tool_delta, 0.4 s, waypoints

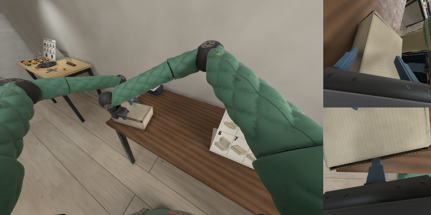R -245 532 487, 10 95 30, 95 0 -32, 0. L -206 526 637, 54 58 -61, -26 -58 -78, 89. Base. Head 0 41. Camera 629, 0 67 74, 100 0 0

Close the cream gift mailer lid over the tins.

R506499507500500500500 L504497495487500487500 B500500500 E502500
